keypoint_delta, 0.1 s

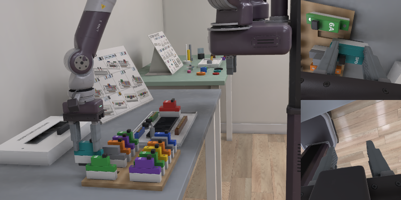R 354 295 1775, 0 100 0, 40 0 92, 58. L -188 339 978, 0 100 0, -97 0 25, 44. Base. Camera 427, -1 22 97, 100 6 0

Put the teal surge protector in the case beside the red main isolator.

R500500500 L474498507508500498488500503 B500500500
